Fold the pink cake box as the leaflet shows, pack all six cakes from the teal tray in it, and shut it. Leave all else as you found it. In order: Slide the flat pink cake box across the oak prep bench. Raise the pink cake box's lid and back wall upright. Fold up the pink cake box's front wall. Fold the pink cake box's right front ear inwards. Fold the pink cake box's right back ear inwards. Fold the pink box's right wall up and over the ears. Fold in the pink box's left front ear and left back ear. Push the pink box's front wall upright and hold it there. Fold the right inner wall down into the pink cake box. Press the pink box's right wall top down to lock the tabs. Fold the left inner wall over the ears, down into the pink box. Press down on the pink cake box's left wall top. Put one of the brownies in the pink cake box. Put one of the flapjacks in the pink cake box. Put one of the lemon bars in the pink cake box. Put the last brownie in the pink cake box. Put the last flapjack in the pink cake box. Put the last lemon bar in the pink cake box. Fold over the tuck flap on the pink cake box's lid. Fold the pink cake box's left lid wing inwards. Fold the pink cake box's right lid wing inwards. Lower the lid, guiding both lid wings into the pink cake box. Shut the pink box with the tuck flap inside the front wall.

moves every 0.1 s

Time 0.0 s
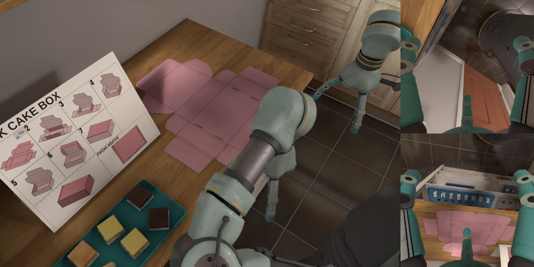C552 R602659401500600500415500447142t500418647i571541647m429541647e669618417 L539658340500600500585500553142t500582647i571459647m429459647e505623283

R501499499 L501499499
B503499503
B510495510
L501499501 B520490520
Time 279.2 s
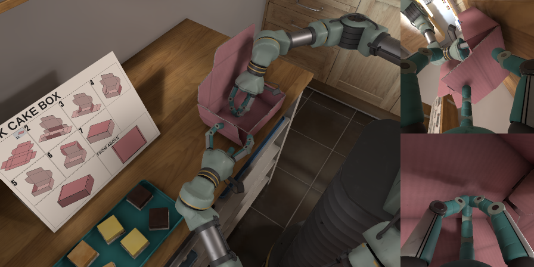C552 R534699430471590468439457434000t500497646i503506647m493504646e620642464 L526681387545512588495599489085t500550647i543475647m457473646e536687276

R501507500 Lm499499500
R501507500
R501507500
R501507500 Lm499500501
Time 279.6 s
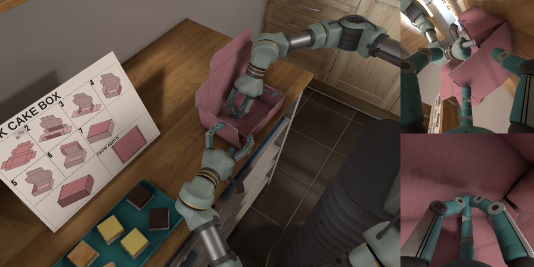C552 R534701430471590469439457434000t500497646i503506647m493504646e620643464 L526681387545512588495599489085t500550647i543475647m456473646e536687276

hold
Rm529483475
Lm500501500
hold
R501506499 Lm501501500
hold
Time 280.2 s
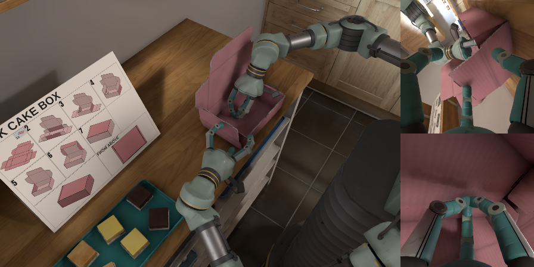C552 R534702431471590469439457434000t500498645i503507647m493504647e620643464 L526680387545512588495599489085t500550647i543475647m456474647e536687277

L499500500500503500500t500501500i501499500m499500500
L497501499500507500500
L495501499500511500500
L494501499501514500500
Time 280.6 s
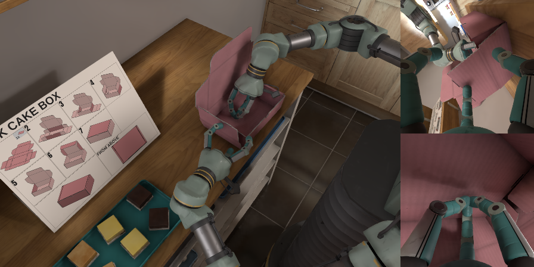C552 R534702431470590469439457434000t500498645i503507647m493504647e620643464 L525681387552512585494599489086t500551647i544475647m455474647e534686279

L494500501501515500500
L494500502501515499500
L493499504500513499500m500500499
L491499507500511500500
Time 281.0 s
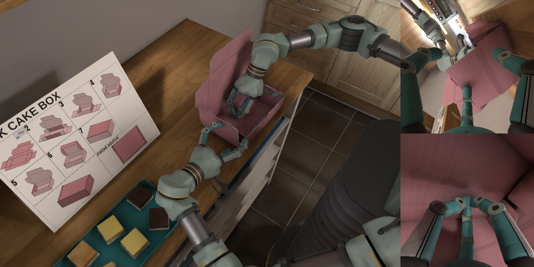C552 R534702431471590469439457434000t500498645i503507647m493504647e620643464 L523681387563511577493599491086t500551647i544475647m456474647e530682287

L489498511500507500500
L486498515m498499500
L485498519
L485498521
